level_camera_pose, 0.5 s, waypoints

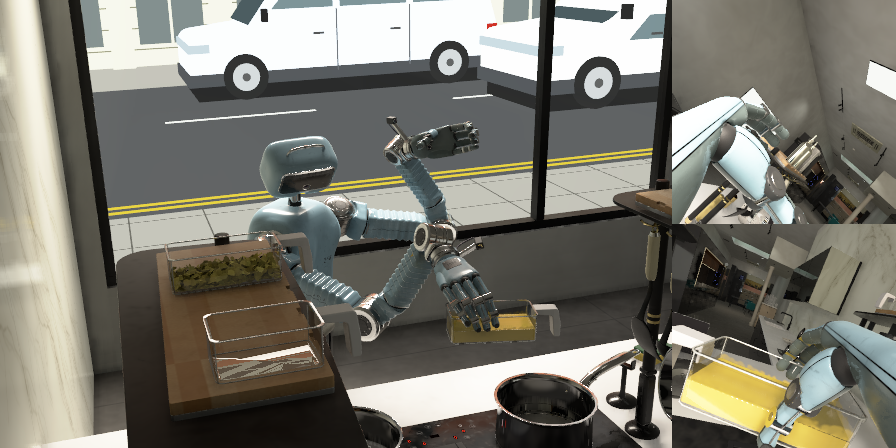R 278 709 1470, 34 88 -32, 2 -35 -94, 81, tips 16 41 129, 25 139 128, 6 137 128, -12 137 123, -28 150 106. L 264 454 2004, -23 -7 -97, -94 29 20, 108, tips 16 -23 126, 25 -155 127, 7 -155 127, -11 -156 122, -28 -156 103. Camera 1050, -1 32 95, 100 3 0
R569677618534588468502465406081t500500500i500500500m500500500r500500500l500500500 L566614751477493403406529520108t500500500i500500500m500500500r500500500l500500500

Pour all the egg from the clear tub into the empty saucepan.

R595690630540588474517465408066t500519501i500483501m500491500r500495500l500498501 L566613751
